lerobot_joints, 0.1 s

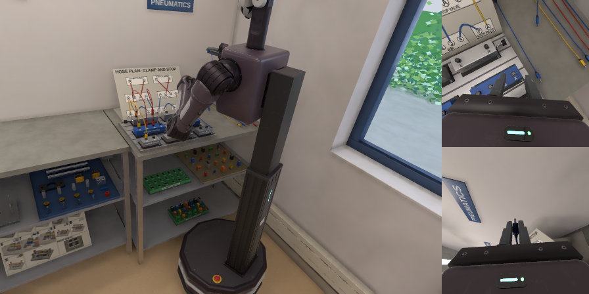R joints 13 29 43 98 -62 -9 -70, 597 -469 1229, 97 24 -1, 7 -31 -95, 13. L joints 27 2 -49 99 -65 -65 67, 424 -163 975, 34 -47 -82, -82 -58 -1, 40. Torso joints 815. Base. Camera -458 1032 1612, 43 -75 -51, -82 -56 14
{"right_j1.pos": 12.7, "right_j2.pos": 28.9, "right_j3.pos": 42.6, "right_j4.pos": 98.5, "right_j5.pos": -61.6, "right_j6.pos": -8.5, "right_j7.pos": -69.9, "right_grip.pos": 11, "left_j1.pos": 27.4, "left_j2.pos": 1.9, "left_j3.pos": -48.7, "left_j4.pos": 99.3, "left_j5.pos": -64.8, "left_j6.pos": -64.9, "left_j7.pos": 67.5, "left_grip.pos": 36, "t1.pos": 815.3, "forward.pos": 0.0, "left.pos": 0.0, "turn_left.pos": 0.0}

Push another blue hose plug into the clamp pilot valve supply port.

{"right_j1.pos": 12.7, "right_j2.pos": 28.9, "right_j3.pos": 42.6, "right_j4.pos": 98.5, "right_j5.pos": -61.6, "right_j6.pos": -8.5, "right_j7.pos": -69.9, "right_grip.pos": 0, "left_j1.pos": 27.4, "left_j2.pos": 1.9, "left_j3.pos": -48.7, "left_j4.pos": 99.2, "left_j5.pos": -64.8, "left_j6.pos": -64.9, "left_j7.pos": 67.5, "left_grip.pos": 36, "t1.pos": 815.3, "forward.pos": 0.0, "left.pos": 0.0, "turn_left.pos": 0.0}
